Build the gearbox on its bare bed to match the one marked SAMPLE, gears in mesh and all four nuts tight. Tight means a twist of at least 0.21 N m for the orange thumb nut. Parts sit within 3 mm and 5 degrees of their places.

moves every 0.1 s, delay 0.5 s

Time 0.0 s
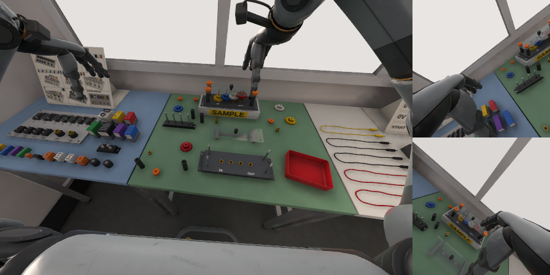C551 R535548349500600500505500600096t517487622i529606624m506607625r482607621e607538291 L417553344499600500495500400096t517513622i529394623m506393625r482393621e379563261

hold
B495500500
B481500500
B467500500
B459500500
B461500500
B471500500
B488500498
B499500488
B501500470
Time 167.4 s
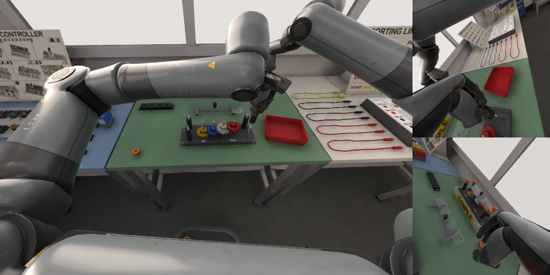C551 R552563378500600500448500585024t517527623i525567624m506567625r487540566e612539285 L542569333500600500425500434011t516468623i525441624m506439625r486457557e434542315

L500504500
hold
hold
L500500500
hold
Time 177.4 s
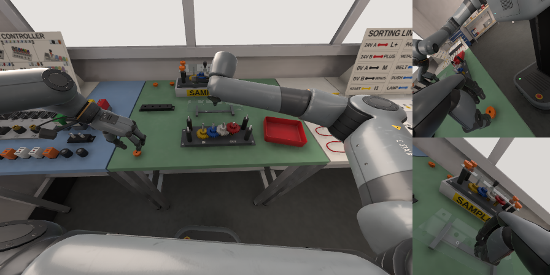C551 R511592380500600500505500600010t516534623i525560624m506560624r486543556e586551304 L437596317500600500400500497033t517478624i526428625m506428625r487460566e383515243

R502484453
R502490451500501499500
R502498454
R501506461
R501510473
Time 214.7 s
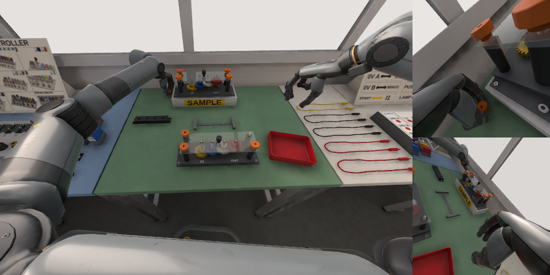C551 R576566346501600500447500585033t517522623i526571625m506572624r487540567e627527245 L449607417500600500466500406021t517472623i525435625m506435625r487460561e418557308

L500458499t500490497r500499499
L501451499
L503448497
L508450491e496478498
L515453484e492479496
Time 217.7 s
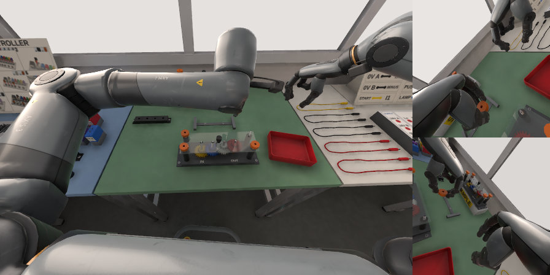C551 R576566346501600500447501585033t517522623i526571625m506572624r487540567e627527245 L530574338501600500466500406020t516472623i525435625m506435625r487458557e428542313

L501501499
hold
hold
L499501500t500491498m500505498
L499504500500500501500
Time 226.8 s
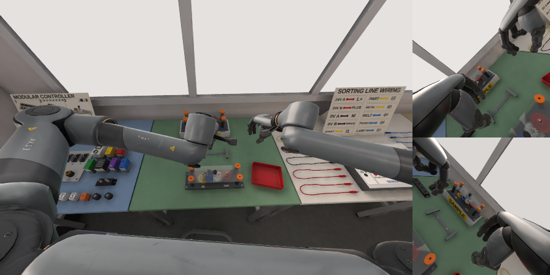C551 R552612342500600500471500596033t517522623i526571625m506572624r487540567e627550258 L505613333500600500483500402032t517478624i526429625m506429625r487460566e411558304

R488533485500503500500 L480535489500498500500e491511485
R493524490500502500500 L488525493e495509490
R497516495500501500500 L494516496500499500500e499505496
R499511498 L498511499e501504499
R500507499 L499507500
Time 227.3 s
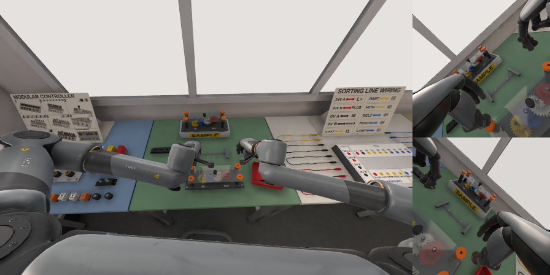C551 R543637332500600500482500598033t517522623i526571625m506572624r487540567e623571259 L489637326501600500490500400032t517478624i526429625m506429625r487460566e399567293

R500504500
L500501500
hold
hold
R501499500 L500499500t500497500i500503500m500503500
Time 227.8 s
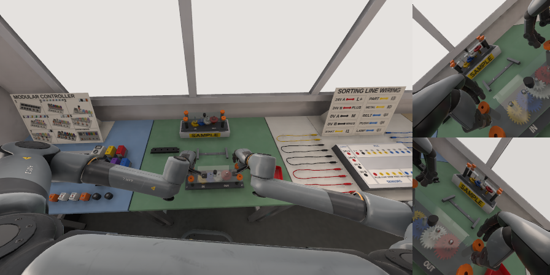C551 R540647328500600500485500599033t517522623i526571625m506572624r487540567e620581257 L485648323501600500492500400032t517478624i526429625m506429625r487460566e396571288

Lt500495500i499506500m500505500
Lt500495500m500505500
R500500500500497500500 L500500500500504500500t500495500i499506500m500505500
R500500500500477500500 L500500501500523501500t500499500i500501500m500501500
R500500500500456500500e513460510 L500500501500543501500t500495499i500502499m500502499r500500499
R500500500500452500500 L499500500500548500500t500490497i500504498m500503498r500500497
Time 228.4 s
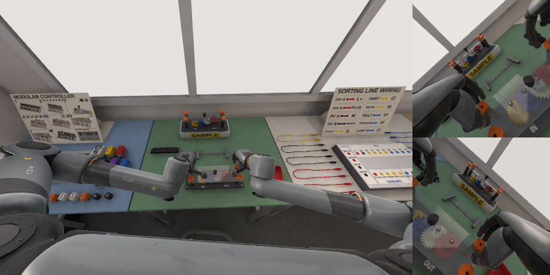C551 R540648328500600500485500599033t517522623i526571625m506572624r487540567e620581257 L485649323501600500492500400031t517477624i526429625m506430625r487460566e396572288

R500499501500455501500 L499500500500545500500e492467500
R500499501499460501500 L499499501499540500500t500490498i500506499m500505499r500500497
R501499502500467501500 L500499501499533499500m500505499r500500497
R502499501500473501500 L500499501500527499500t500491498r500500497
R502499500499475500500e488476525 L500499501500526500500r500500497
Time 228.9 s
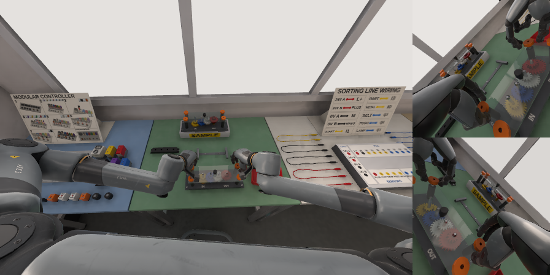C551 R540648328501600500445500583033t517522623i526571625m506572624r487540567e624568261 L485649324499600500452500413022t517473624i525435625m506435624r487460566e391562286

R500499500499473499500e490496517 L501499501500527500500
R499500500499467500500e493517509 L502499501500532500500t500490497r500499497
R499500499499462500500e491525510 L502499502500537501500
R499499499499458501500 L502499502500541501500
R500499499499452501500 L502498503500548501500i500503499m500502499r500499499e559476526
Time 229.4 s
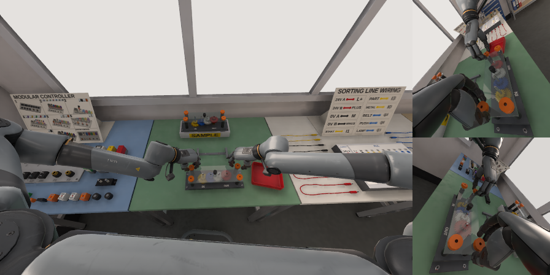C551 R540648328500600501407500538033t517522623i526571625m506572624r487540567e621552273 L485649323500600501410501455020t517473624i525436625m506436624r487460561e393550290

R499500500499447500500t500504500i500496500m500496500 L502498502500554501500e552494521
R499500500499445500500i500495500m500495500 L502498501500556502500e537509515
R499499500499453500500t500504500i500495500m500495500 L501499501500547502500t499492499i500502500m500501500e523516510
R500499500500474499500t500504500i500495500m500495500 L500500501500526502500t500499500i500501500m500501500
R501500499500501499500t500499500i500499500m500499500 L500500500500499501500t500502500i500501500m500500499e491509499
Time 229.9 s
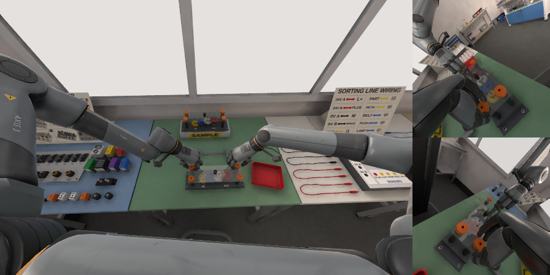C551 R540648328500600501403500475033t517522623i526571625m506572624r487540567e615557281 L485649322501600501402501517020t517474623i525437624m506437624r487459558e414530306

R501500499500529499500t500503499i500498499m500499499r500500499 L500500500500471500500t500503500i500500499m500499500e461512489
R500500499500548500500t501507499i500496499m500498499r500500497 L500500500500452499500t500503500i500499500m500498500e448511481
R499500500500554500500t501509498i500495499 L499500501500446499500t500503500i500498500m500497500
R500499500500553500500m500497499r500500497 L499500500500447499500t500504500i500496500m500496500
R501499500500548500500t501509498i500494499m500496499r500500497 L500499500500452499500t500502500m500497500
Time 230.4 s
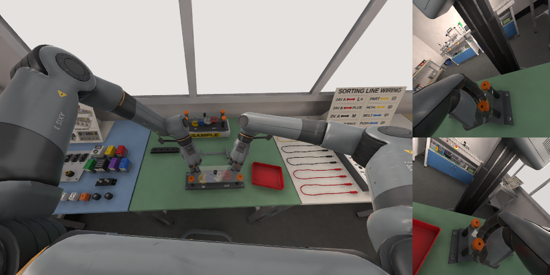C551 R540648328500600500453500412024t517526623i525567625m506566625r487540567e602562293 L484649322501600500447500585021t518473624i525435625m506437624r487458557e431532312

R501500500501543500500r500500497e517483479 L500499500500456499500i500497500m500498500r500501501
R501500500501539500500r500500497 L499500500500461499500t499499500i500498500m500497500r500501505
R500500500501534501500r500500497e513505476 L499501499500466499500
R499500500501532501500e512526469 L500501499501468500500i500499500r500501506
R500500500500533501500r500501497 L501500500501467500500r500501505
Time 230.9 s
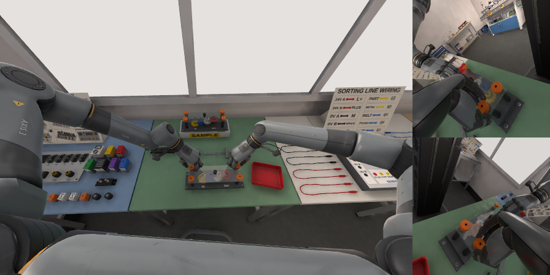C551 R540648328501600500404501472021t517528623i525565625m506565624r487540564e615558281 L484649323500600500402500521029t518478624i525433625m506434624r487458557e409536303

R500500500500537500500 L501500500501463500500
R500500500501540499500 L500501499500460500500r500500502e499524498
R500500500501545499500t502509498r500501499 L500500499500455499500t500494500i500505500m500504500r500500501
R500500500501551500500 L501500499501450499500e518530512
R500499500501542500500t501505499i500497499m500498499 L502499499501458500500i499505500m500504501
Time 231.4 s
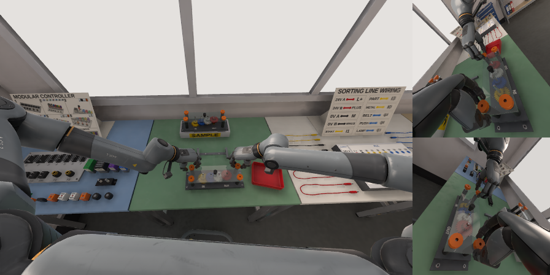C551 R540648328501600500409501542020t516528623i525565625m506564624r487540559e623559269 L484649323500600500412500452032t517478624i526429625m506430624r487459562e397544294

R500500501501521499500t499500500i500499500m500499500r500499500 L502499500501479501500t500501500i500505500m500504500
R500500501501493499500t500499500i500501500m500501500 L502500501500507501500t500499500i500502500m500502500
R500500500500466499500t500499500i500502500m500502500 L501500501500534501500t501495499i500502499
R500501499500452499500t500499500i500503500m500503500 L500500500500547501500t501489498i500502499m500501499r500500498e484470490
R500500500500452500500t500498500i500503500m500503500 L500500500500547500500t501488497i500504498m500503498r500500497
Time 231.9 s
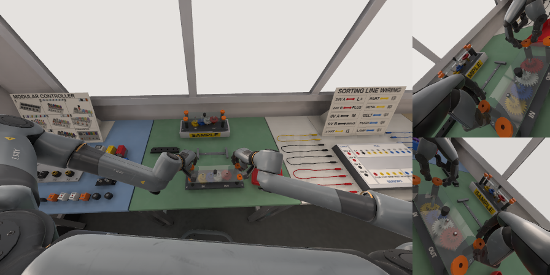C551 R540648328499600499467501594020t516528623i525565625m506564624r487542557e621581254 L484649324501600500474500403026t517474624i525433625m506432624r487460566e398557294

R501499501499456501500t500497500i500503500m500504500 L500500501500544500500
R501499501499461501500t500498500i500503500r500500501 L500499502500540500500t500489497i500505499m500503499r500500497
R502500502500466501500r500499505 L500499502500535500500r500500497
R502500501500468500500m500501500r500500507 L500499502500533500500
R501499501499465500500m500501500r500500507e489492523 L501499502500535500500t499490498i500506499r500500497
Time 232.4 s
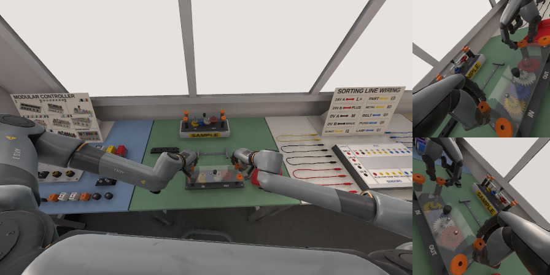C551 R540648328501600500445500583025t516526623i525567625m506566624r487541557e623575257 L485649324500600500452500412022t517474624i525435624m506435624r487460566e396554293

R499499500499461500500t501499500r500500505e488510518 L501499502500538501500
R498499500499459501500 L501499502500541501500e531483522
R499500500499454501500r500500502 L502499502500546501500r500499498
R499499500499448500500t500502500i500497500m500499500 L502499501500552501500e531506520
R499499499499444500500t500505500i499494500m500495500r500500501 L502499501499556501500e529517518
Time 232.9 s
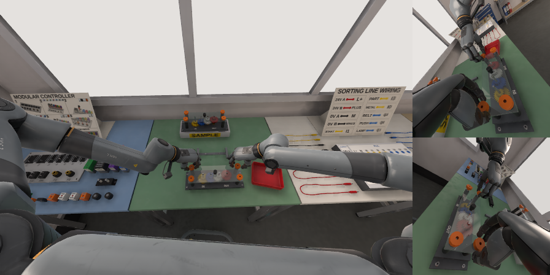C551 R540648328501600501404500527031t516523623i526571625m506570624r487540561e621556272 L485649323500600501406501465020t518473623i525436624m506436624r487460561e398542295

R499499500499445500500i499494500 L501500501499554502500t499490498i500503499m500501500r500499499
R499500500499463500500t500504500i499494499m500495500 L501500501500537502500t500496499i500502499
R500499499499485500500t500499500i500498499m500495500 L501500501500516501500t500501500i500501500m500501500r500500501
R500499499t500502499i500496499m500499500 L500500500t500503500i500500499m500499500r500501501
Rt500507498i500495499m500499499r500500498 Lt500503500i500499500m500498500
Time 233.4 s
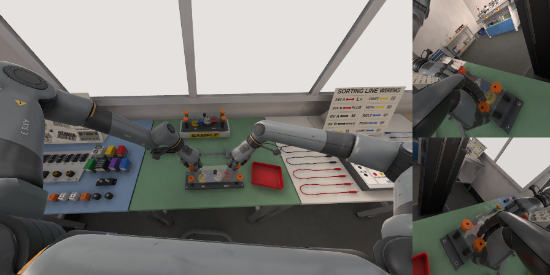C551 R540648328500600501414501448032t517523623i526570625m506571624r487541566e612563284 L484649323501600501411500545021t517474624i525437625m506437623r487459558e412537306

Rt501512498i500494499m500498499r500500497 Lt500503500i500498500m500497500
Rt501511498m500498499 Lt500504500i500495500m500495500
Ri499493499m500496499r500500497 Lt499502500i501494500m500495500r500501504
Ri499493498r500500497 Lr500501506
L500500499i500498500m500498501
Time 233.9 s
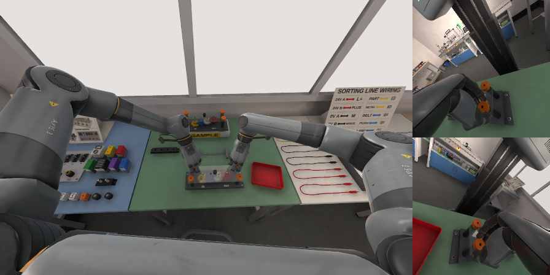C551 R540648328499600500453500412023t517525624i525565625m506564625r487540567e602565293 L483649323500600500447500585023t518475624i525435625m506436624r487459558e422541311

R499500499r500500497 L500500499t500499500r500500504
Lr500499503
R499499499
Rt502511498r500501497
hold
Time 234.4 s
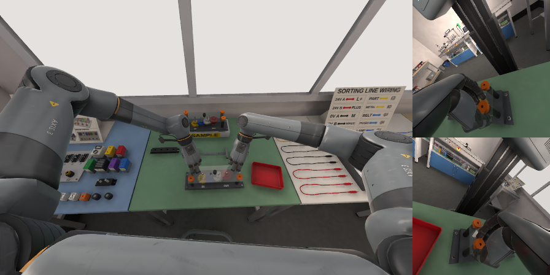C551 R540648328500600500453500412021t516527623i525565625m506564624r487540562e602565292 L483649323500600500447500585033t517478624i526429625m506430624r487460562e422541311

R499500499500508500500 L500500500500491500500
R499500500500530500500 L500500500500470500500
R499500500500548500500m500498499r500501499e529493474 L499499499500453499500
R500500500500554500500 L499499499500446499500
R500500500500553500500 L499500499500446499500
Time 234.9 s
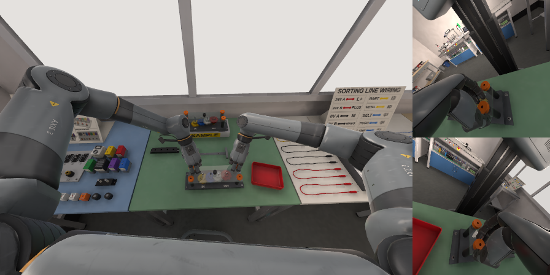C551 R539648328500600500453500412021t516527624i525564625m506564624r487541559e602565292 L483650323500600500447500585032t517478624i526428625m506429625r487459566e422541311

R500500500500548500500e523485473 L499500500501451499500
R501501500501544500500 L499500500501456499500
R501501501501540500500 L499500500500460499500
R500500500501537500500e512508475 L499500499500463499500
R499500500500534501500e511525468 L500500500501465499500
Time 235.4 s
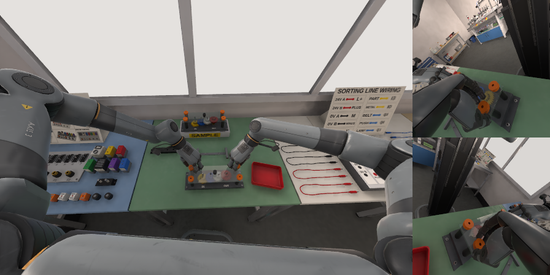C551 R540648328500600500411500454021t517527624i525564625m506564624r486542557e612563283 L484649323499600500408500540032t517478624i526428625m506429625r487459566e410540305

R499500500500536501500e506539464 L501500500501464499500
R499500500501539500500 L501500500501461500500
R499500500501542499500 L500500499501458500500t500497500i500502500m500503500
R500501500501548499500 L500500499500453500500t500494500i500504500m500505500e512524510
R500500500501551500500t502508498i500495499 L500500499500450500500i500504500m500505500
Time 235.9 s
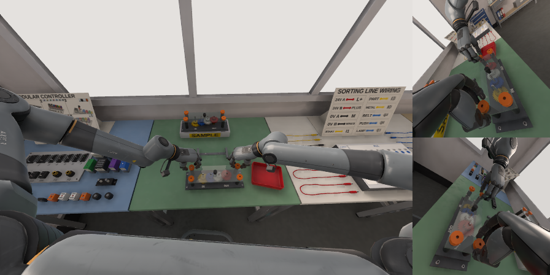C551 R540648328501600500408501539021t517527624i525565625m506564624r486542556e623562266 L484649323500600500411500454032t517478624i526428625m506429625r487459566e398542296

R500500501501535500500t501503500i500498500m500499500 L501499499501467500500t500495500i500504500m500506500e516519511
R500500501500511499500t500499500i500501500m500501500 L502499500501490500500t500500499i500505500
R500501500500482499500t500499500 L502499502501519501500
R500501500500458499500t500499500i500502500m500502500 L501500502500542501500t501494499i500501500m500501499e484477489
R500500500500451500500t500498500i500503500m500503500 L500500500500549500500t501488498m500503498r500500498
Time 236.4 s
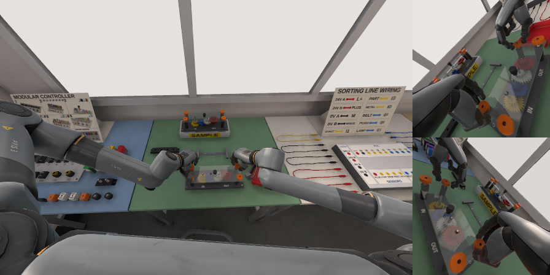C551 R540648328500600499455501589021t516528624i525565625m506565624r486542556e621581253 L484649323501600500463500407028t517475624i526430625m506432625r487459566e400550297

R501500500500453500500t500495500i501505500m500505500r500500501 L500500500500547500500t501485497i500502499m500504498r500500497e490478491
R502500501500457500500r500499505 L500499501500543500500i500503499
R502500502499461501500t501498500r500497506 L500500502499539500500t500488497m500505498r500500497
R502500502499464501500r500498507 L500500502499537500500r500500497
R502500502500463500500r500499505 L501499501500537500500
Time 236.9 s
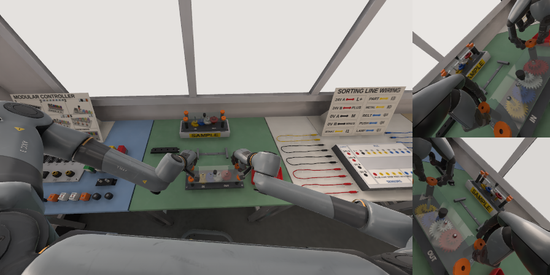C551 R539648328500600500455500589024t516526624i525566625m506566624r486542556e621582252 L485649324500600500461500408023t517476624i525436625m506437625r487459566e400550298

R500500500499460500500r500500504 L501499501500539500500r500500497
R499499500499458500500 L501499501500542501500
R499498500499453500500 L502500501500547501500e524499518
R499499499499447500500t500503500i500498500m500499500 L502500501500552501500r500499497
R499499500499444500500t500507500i499494500m500495500 L502499500499555501500
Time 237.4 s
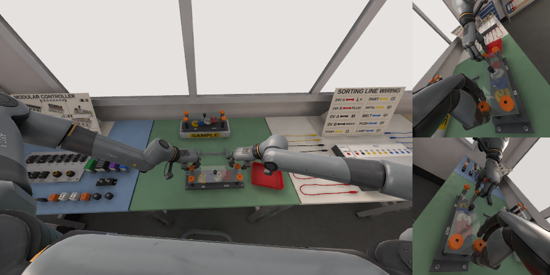C551 R540649328500600501405500531033t517522624i526571625m506571625r487540562e622561269 L485649323500600500407500463020t517473624i525435624m506437624r487459562e399541296

R499499500499445500500e465507534 L502499500499554501500t499490498m500504499
R499499499498461500500t500506500i499494500m500495500 L501500500500538501500t500495499i500501499m500502499r500500501
R499499499499483500500t500501499i500498499m500495500 L500500500500516501500t500501500i500499500m500499500r500501502
R500500498499511499500t500505499i500496499m500499500 L500500499500487500500
R500500499499538499500t500510498i500495499m500499499r500501498 L500501499500462500500t500502500i500499500m500499500
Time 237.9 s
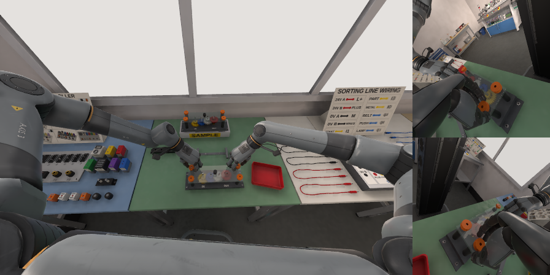C551 R540648328500600501413501450032t517522624i526571625m506571625r487540566e612564283 L484649323500600501410500544020t517473624i525435624m506437624r487459559e410539305

R500499499500552500500t501513497i500494499m500498498r500500497e531492471 L500500499500449499500t500502500i500498500m500498500
R500499499501555500500 L500500499500445499500t500504500i500496500m500496500
R499499499500551500500t502512497i499493498m500496499r500500497 L499500499500448499500t500504500
R499499500500547501500i499492498r500500497 L499500499500453499500t500503500m500496500r500500503
R500500500501543501500t503512497 L500499500500458499500t499501500m500497500r500500505
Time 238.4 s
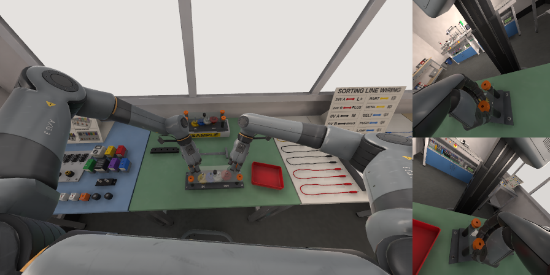C551 R539648328500600500445500416023t517526624i525566625m506564625r487540566e603566290 L483649323500600500438500579023t518474624i525433624m506436624r487459559e419541310

R500500500501539500500r500500497 L500500500500461499500r500501506
R499499499500536501500e511515471 L499500500501463499500r500500505
R499499499500536501500e508532465 L500500500501464499500t500499500r500500503
R499500499501539500500r500501498 L501500499501462499500
R499500500501541500500 L500500498501459500500
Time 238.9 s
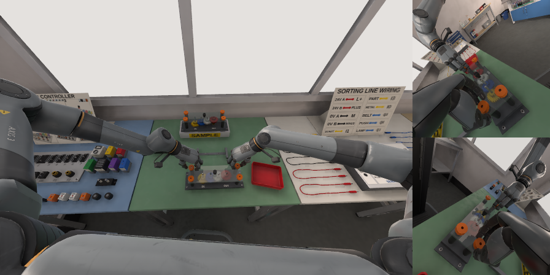C551 R540648328501600500400501496020t516528624i525565625m506564624r487540562e618561275 L484650323499600500400499496031t518478624i526429624m506431624r487459559e403540300

R499499500501545500500 L500500499500455500500t500494500i500504500m500505500
R499499500501550499500t503512497i499493498r500501499 L501500499500451500500
R499499500501544499500t502506499i500496499m500498499 L501500499501458500500t500495500i500504500m500505500e519526513
R500499500501524500500t500501500i500499500m500499500r500500501 L501499500501478500500t500501500i500504500m500505500
Rt500499500i500501500m500501500r500499501 L502499501i500504500
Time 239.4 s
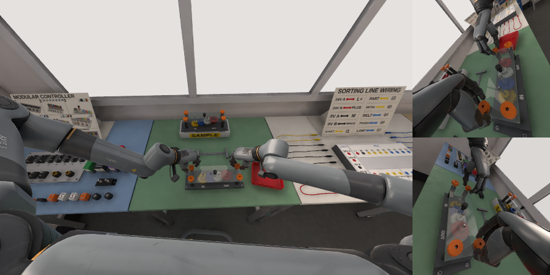C551 R540648328500600499428501569020t516528624i525565625m506564624r487541558e623574256 L484649323501600500434500425032t517478624i526429624m506429624r487460566e397546295

R499500500500501499500t500499500i500502500m500502500 Lt501495499i500501500m500500499
Rt500498500i500502500m500502500 Lt502489498i500501499m500501499r500500498
R500500500t500498500i500503500m500503500 Lt501492499i500499500m500499500r500500497
Rt501495500i500505500m500505500r500500503 Li500501500
Rt501497500m500504500r500499505 Lt501493498i500502499m500501499r500500497
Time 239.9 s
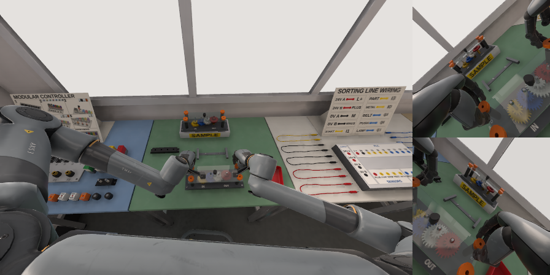C551 R540648328499600500484500599021t516527624i525565625m506565624r487542557e616591248 L484649323501600500491500400024t516475624i525434625m506435624r487460566e403555299

Ri500502499r500499506 Lt502492498i500503499m500502499r500500497
R502501501r500500505 Lt502490498i500503499m500503499
R502501501 Lt502489498i500504499r500500497
Rr500500502
Lr500499497
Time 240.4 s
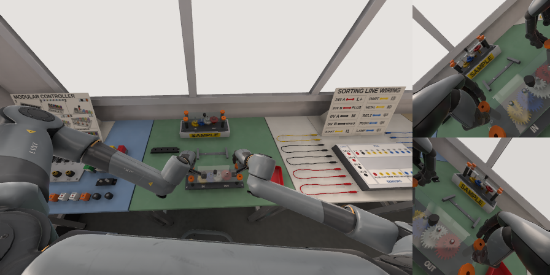C551 R540648328500600500485500599028t516524624i526569625m506568624r487541559e616592249 L485649324500600500492500400022t516474624i525434625m506436624r487460564e403556300

Rr500500501
R500500500500499500500 L501499501500501500500m500503499r500499498
R500500500500481500500 L501499502500518500500r500499499
R500501500500459500500 L501500502500540500500e484477489
R500500500500451500500 L501499501500549500500
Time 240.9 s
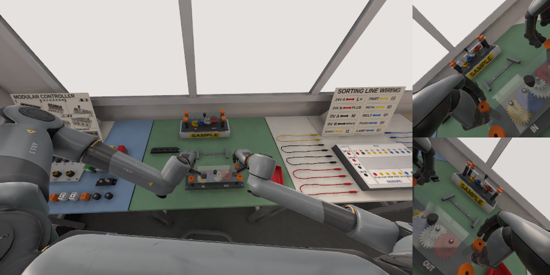C551 R540648328500600500485500599032t516522624i526571624m506571625r487540566e616592249 L485649323500600500492500400021t516473624i525435624m506437624r487460560e403556300

R501499501499453501500 L501499501500548500500
R501499502499457501500 L501500501500544500500e497481497
R502499502500460501500 L501499501500540500500
R502499502500462501500 L501499500500538500500
R502499501499462500500 L501499500499539500500
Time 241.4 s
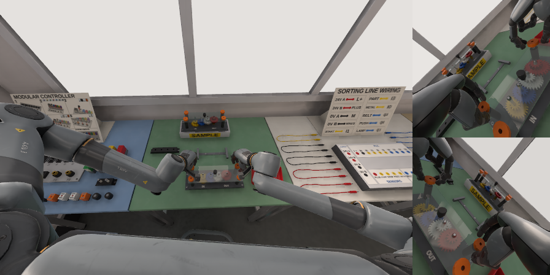C551 R540649328501600500456500590033t516522624i526571624m506571625r487540567e620584252 L485649324500600500464500407021t516473624i525435624m506437624r487458557e400551297

R500499500499460500500 L501499500499541500500
R499499500499456501500 L501500500500544501500
R499499500499451501500 L501500500500549501500
R499499500499447501500t500504499m500498500 L502499500499553501500
R499499500499445500500t500507499i500496500m500495500 L501499500499555501500
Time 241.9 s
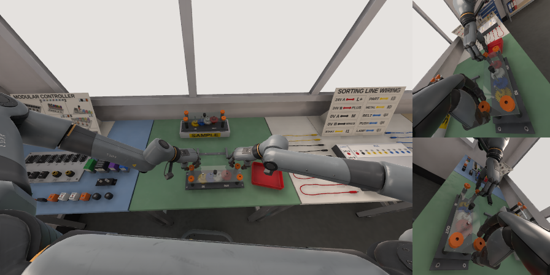C551 R540649328501600501405500531033t516522624i526571624m506571625r487540567e622562268 L485649323500600501408500462021t517473624i525435624m506437624r487458557e399541296

R499499500499446500500e466505533 L501500499500554501500t499491498i500503499m500502499r500499499
R499499499499463500500m500495500 L500500499500537501500t500496499i500502500m500501500r500499500e526507512
R499499499500487499500t500498500i500496500m500496500 L499500499t500501500i500501500m500499500r500501500
R500499499500516499500t501500500i500499500m500499500 L499501498500485500500t500502500i500499500m500499500r500501501e483506493
R500499499500540499500t501505499i500499500m500499499r500500499 L499501499500460500500t500502500i500499500m500498500
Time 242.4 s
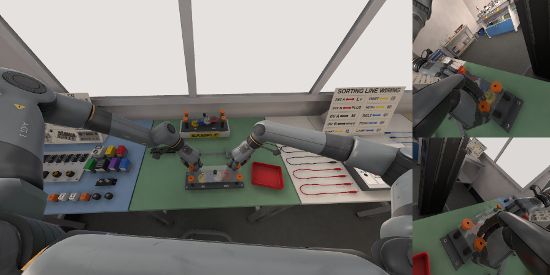C551 R540649328500600501414500448032t516523624i526571624m506571625r487540567e612566283 L484649323500600501411500546021t517473624i525435624m506437624r487458557e412539306

R500499500500552500500t501510498i500497499m500497498r500500497 L499500499499448499500t500502500i500497500m500498500
R500500500500555500500t501510498m500496498e531490467 L499499499500445499500t500504500i500496500m500496500
R501500499500552500500t501510498i500495499m500495499r500500497 L500499499500448499500
R501500499500547500500m500496499r500500497 L500500500500452499500i500499500m500497500r500500501
R501500500501544500500 L499500500500456499500t500501500m500497500r500501504
